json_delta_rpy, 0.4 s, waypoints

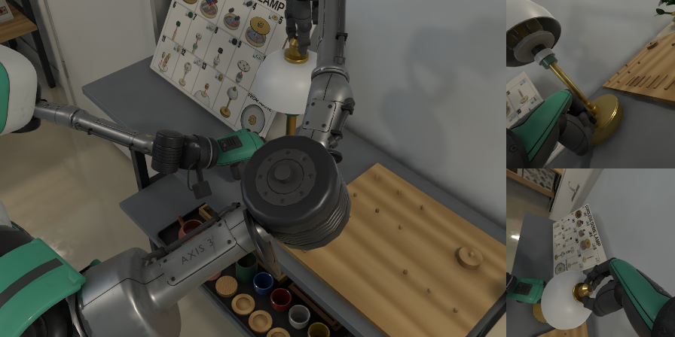R 614 -119 314, 1 -2 -100, 70 72 -1, 17, tips 13 30 124, 24 65 126, 6 61 125, -10 40 63, -21 39 57. L 573 -94 22, 45 -24 -86, -76 40 -51, 0, tips 21 -44 80, 17 -51 125, 6 -44 75, -10 -40 66, -23 -39 60. Base. Camera -13 -540 770, 55 45 -71, 64 -77 1

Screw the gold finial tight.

{"right": {"position": {"x": 2.9, "y": 1.5, "z": -2.2}, "rotation": {"roll": 0.9, "pitch": -0.2, "yaw": -51.3}, "grip": 0.02, "thumb": {"thumb_x": 4.7, "thumb_y": 15.3, "thumb_z": -4.8}, "index": {"index_x": -1.3, "index_y": -9.2, "index_z": -2.1}, "middle": {"middle_x": -0.1, "middle_y": -4.6, "middle_z": -1.7}, "ring": {"ring_x": 0.0, "ring_y": 0.1, "ring_z": -3.7}, "little": {"little_x": 0.4, "little_y": 0.1, "little_z": -3.7}}, "left": {"position": {"x": 2.2, "y": 1.3, "z": -19.6}, "rotation": {"roll": 0.9, "pitch": 1.5, "yaw": 0.2}, "thumb": {"thumb_x": 0.6, "thumb_y": 0.0, "thumb_z": -0.3}, "index": {"index_x": 0.0, "index_y": 1.5, "index_z": -1.0}, "middle": {"middle_x": -0.1, "middle_y": 0.4, "middle_z": -0.7}, "ring": {"ring_x": 0.1, "ring_y": 0.1, "ring_z": 0.7}, "little": {"little_x": 0.4, "little_y": 0.2, "little_z": 0.5}}}
